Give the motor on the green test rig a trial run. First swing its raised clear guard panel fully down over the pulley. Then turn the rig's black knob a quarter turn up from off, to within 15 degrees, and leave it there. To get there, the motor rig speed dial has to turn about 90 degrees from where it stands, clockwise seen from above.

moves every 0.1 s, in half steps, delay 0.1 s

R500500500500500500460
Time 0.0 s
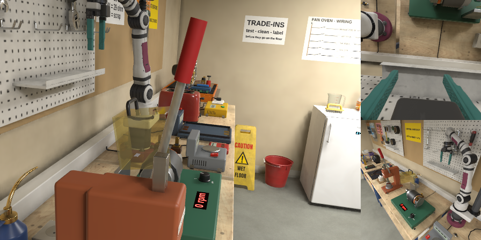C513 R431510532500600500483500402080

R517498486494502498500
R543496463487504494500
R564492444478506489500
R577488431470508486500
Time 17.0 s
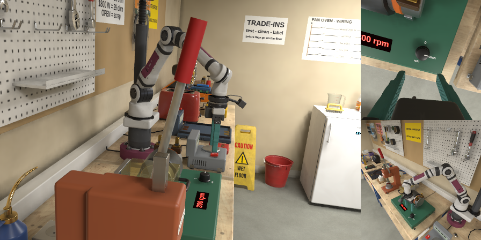C513 R536585515500600500500500600055

hold
hold
hold
hold
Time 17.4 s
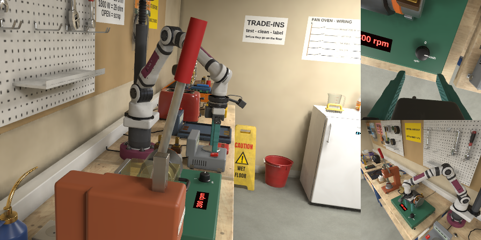C513 R536585515500600500500500600055

hold
hold
hold
hold
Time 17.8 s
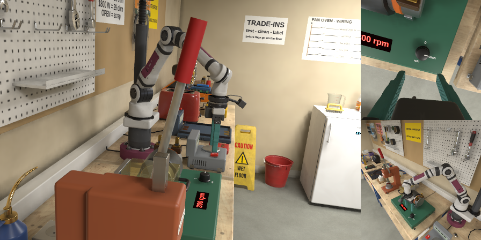C513 R536585515500600500500500600055

done
